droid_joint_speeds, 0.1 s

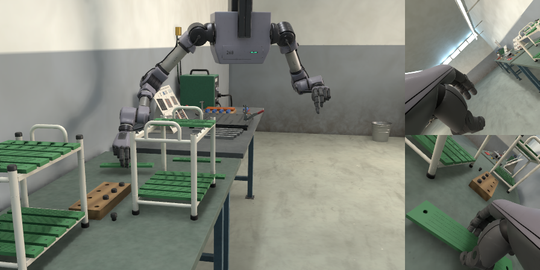R joints -15 44 84 37 -34 13, 392 -575 44, 0 0 -100, 98 -21 0, 37, tips 15 17 124, 22 69 126, 5 69 125, -12 42 56, -28 39 51. L joints -36 27 136 7 -21 12, 393 284 272, 62 -11 -78, -74 24 -63, 43, tips 15 -18 124, 23 -76 126, 5 -75 126, -11 -40 66, -27 -38 60. Torso joints 598. Base. Camera 2190 -466 556, -97 12 -21, 12 99 0

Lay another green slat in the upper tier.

[0.00, 0.00, 0.00, 0.00, 0.00, 0.00, 0.77, 0.000, 0.000, 0.000, 0.000, 0.000, 0.000, 0.000, 0.000, 0.000, 0.000, 0.000, 0.000, 0.000, 0.000, 0.000, 0.00, 0.00, 0.00, 0.00, 0.00, 0.00, 0.56, 0.000, 0.000, 0.000, 0.000, 0.000, 0.000, 0.000, 0.000, 0.000, 0.000, 0.000, 0.000, 0.000, 0.000, 0.000, 0.000, 0.000, 0.000, 0.00]
